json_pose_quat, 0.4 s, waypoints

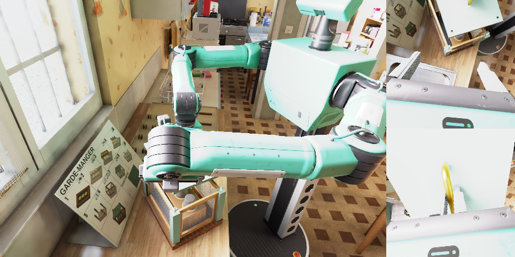R 611 -1 265, 0 -1 -100, -100 -6 0, 12. L 747 235 403, -22 -47 -86, -91 41 1, 110. Base. Camera 896 623 837, -37 -74 -56, -90 43 4
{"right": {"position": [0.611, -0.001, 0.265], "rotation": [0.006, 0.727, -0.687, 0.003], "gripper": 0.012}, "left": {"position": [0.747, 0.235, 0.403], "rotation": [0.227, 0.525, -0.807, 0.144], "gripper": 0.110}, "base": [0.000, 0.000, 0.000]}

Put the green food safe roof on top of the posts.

{"right": {"position": [0.640, 0.043, 0.267], "rotation": [0.003, 0.742, -0.670, 0.005], "gripper": 0.000}, "left": {"position": [0.746, 0.235, 0.404]}}
